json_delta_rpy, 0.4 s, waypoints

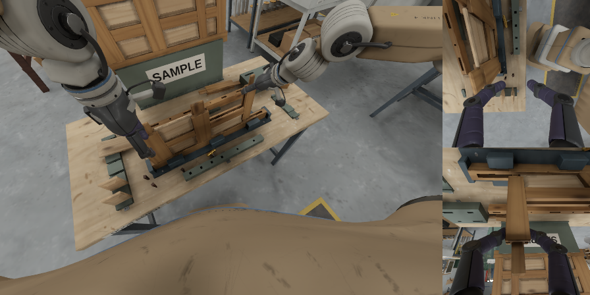R 541 -179 232, 58 27 -77, -37 93 5, 27, tips 0 -21 144, 0 23 146. L 302 139 311, 1 0 -100, -93 -38 0, 37, tips 0 27 146, 0 -27 147. Base. Camera 107 -10 611, 47 -6 -88, -13 -99 0

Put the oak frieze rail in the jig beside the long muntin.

{"right": {"position": {"x": -0.2, "y": -0.2, "z": -11.2}, "rotation": {"roll": 0.1, "pitch": 0.0, "yaw": 0.0}, "grip": 0.09, "thumb": {"thumb_x": 0.0, "thumb_y": 23.9, "thumb_z": -11.2}, "index": {"index_x": 0.0, "index_y": -37.8, "index_z": -19.9}}, "left": {"position": {"x": 0.0, "y": 0.3, "z": 0.1}, "rotation": {"roll": 0.1, "pitch": 0.1, "yaw": 0.0}, "grip": 0.30, "thumb": {"thumb_x": 0.0, "thumb_y": 0.1, "thumb_z": 0.0}, "index": {"index_x": 0.0, "index_y": -0.7, "index_z": 0.0}}}
